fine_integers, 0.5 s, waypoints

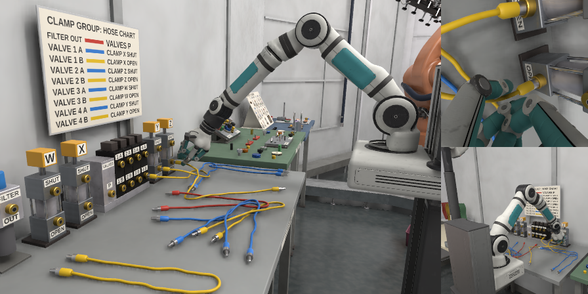R 770 49 60, 56 13 -82, 45 -88 16, 24, tips 0 -16 147, -20 7 93, 16 21 146, -10 13 147, 12 4 124. Base. Camera 123 1132 393, 40 -89 -22, -91 -42 1
76986,4868,5983,28790,7661,9345,2365,0,-1633,14689,-1997,685,9299,1574,2135,14641,-973,1347,14698,1234,394,12433,0,0,0

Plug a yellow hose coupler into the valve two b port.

75307,4748,8554,28786,7672,9344,2379,0,-1643,14690,-2001,673,9393,1581,2133,14636,-990,1351,14697,1269,359,12398,13,2,1
